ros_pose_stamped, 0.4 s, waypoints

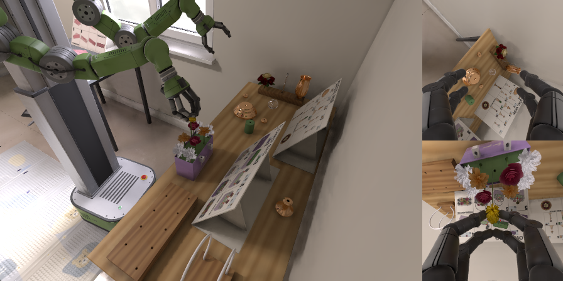R 605 22 1024, 58 -15 -80, 24 97 0, 16, tips 19 -15 145, 18 17 146, -18 6 142, -18 -6 142. L 511 538 1095, 53 41 -74, 58 46 67, 95, tips 18 56 147, 18 -55 147, -18 -55 147, -18 55 147. Base. Camera 909 -557 1535, -26 66 -70, 92 38 2
right_pose: {position: {x: 0.6046, y: 0.0218, z: 1.0238}, orientation: {x: 0.113, y: 0.942, z: -0.039, w: 0.314}}
right_gripper: {position: 0.0163}
right_thumb: {thumb_x: 0.0186, thumb_y: -0.0154, thumb_z: 0.1454}
right_index: {index_x: 0.0184, index_y: 0.0170, index_z: 0.1456}
right_middle: {middle_x: -0.0184, middle_y: 0.0060, middle_z: 0.1419}
right_ring: {ring_x: -0.0184, ring_y: -0.0055, ring_z: 0.1416}
left_pose: {position: {x: 0.5109, y: 0.5379, z: 1.0951}, orientation: {x: 0.406, y: 0.841, z: 0.321, w: 0.159}}
left_gripper: {position: 0.0949}
left_thumb: {thumb_x: 0.0184, thumb_y: 0.0557, thumb_z: 0.1467}
left_index: {index_x: 0.0184, index_y: -0.0552, index_z: 0.1468}
left_middle: {middle_x: -0.0184, middle_y: -0.0550, middle_z: 0.1468}
left_ring: {ring_x: -0.0184, ring_y: 0.0555, ring_z: 0.1470}
base: {forward: 0.0000, left: 0.0000, turn_left: 0.000}

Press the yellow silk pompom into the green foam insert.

right_pose: {position: {x: 0.6041, y: 0.0213, z: 1.0150}, orientation: {x: 0.113, y: 0.942, z: -0.038, w: 0.315}}
right_gripper: {position: 0.0014}
right_thumb: {thumb_x: 0.0186, thumb_y: -0.0012, thumb_z: 0.1395}
right_index: {index_x: 0.0184, index_y: -0.0037, index_z: 0.1372}
right_middle: {middle_x: -0.0184, middle_y: -0.0024, middle_z: 0.1382}
right_ring: {ring_x: -0.0184, ring_y: 0.0035, ring_z: 0.1373}
left_pose: {position: {x: 0.5107, y: 0.5377, z: 1.0952}, orientation: {x: 0.406, y: 0.840, z: 0.322, w: 0.159}}
left_gripper: {position: 0.0955}
left_thumb: {thumb_x: 0.0184, thumb_y: 0.0562, thumb_z: 0.1466}
left_index: {index_x: 0.0184, index_y: -0.0557, index_z: 0.1467}
left_middle: {middle_x: -0.0184, middle_y: -0.0553, middle_z: 0.1468}
left_ring: {ring_x: -0.0184, ring_y: 0.0558, ring_z: 0.1469}
base: {forward: 0.0000, left: -0.0001, turn_left: 0.000}
